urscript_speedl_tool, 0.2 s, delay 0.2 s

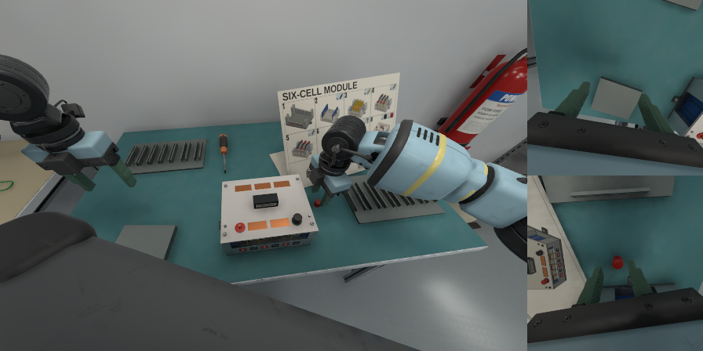R 166 431 293, 1 100 -1, 30 -1 -95, 40. L -349 313 247, 0 100 -1, 99 0 13, 80. Base. Head 16 49. Camera 474, 0 76 65, 100 0 0

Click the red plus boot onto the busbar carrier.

speedl(in_tool([0.001, 0.010, 0.054, 0.01, -0.04, 0.00]), a=5) # right
rq_move(163) # right
speedl(in_tool([0.000, 0.000, 0.000, 0.00, 0.00, 0.00]), a=5) # left
rq_move(70) # left
set_base([0.000, 0.000, 0.00])
set_head([0.00, 0.00])
